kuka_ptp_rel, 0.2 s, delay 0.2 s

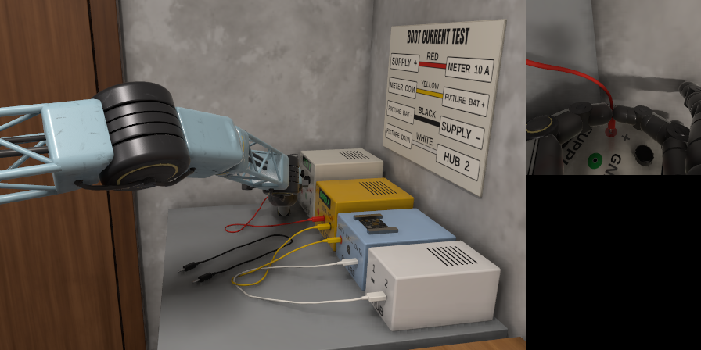R joints 9 83 54 53 20 17 -92, 1078 376 856, 53 73 -42, 21 37 91, 0, tips 0 -14 158, 30 94 176, 0 9 161, -30 94 177. Torso joints 465. Camera 390 -631 1261, 50 82 -28, 85 -52 0

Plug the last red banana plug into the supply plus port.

PTP_REL {A1 0.08, A2 0.02, A3 0.06, A4 0.10, A5 -0.02, A6 -0.04, A7 -0.06}
SET_thumb({thumb_x 0.0, thumb_y 1.0, thumb_z -1.0})
SET_middle({middle_x 0.0, middle_y -2.0, middle_z -2.1})
SET_ring({ring_x 0.0, ring_y 0.4, ring_z -0.1})
